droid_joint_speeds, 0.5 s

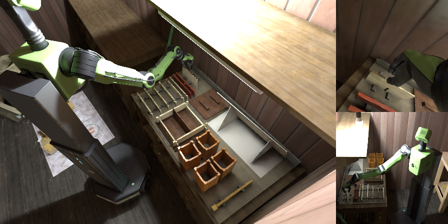R joints 36 23 59 -60 30, 654 -432 131, 5 -4 -100, 79 -61 6, 15, tips 15 32 125, 24 62 126, 6 62 126, -10 40 66. Torso joints 848. Base. Camera -396 -751 1054, 54 27 -80, 35 -93 -8

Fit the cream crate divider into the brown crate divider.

[-0.06, 0.01, -0.05, 0.11, 0.07, 0.84, 0.000, 0.000, 0.000, 0.000, 0.000, 0.000, 0.000, 0.000, 0.000, 0.000, 0.000, 0.000, 0.000, 0.000, 0.000, 0.000]
